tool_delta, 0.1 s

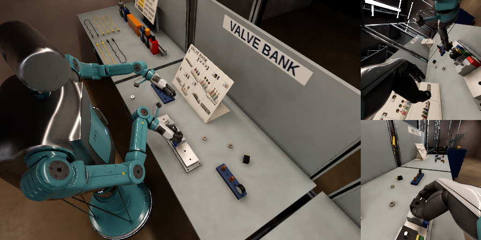R -8 866 569, 58 75 32, 50 -2 -87, 22, tips 16 29 124, 24 66 125, 6 66 125. L -56 804 797, 54 84 -5, -63 44 64, 35, tips 15 -22 124, 24 -71 125, 7 -72 126. Base. Camera 977, 0 79 61, 100 0 0

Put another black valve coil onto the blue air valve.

R496500504500500500485t502524492i498488496m499488495 L500500500t500500500i500500500 B500500500
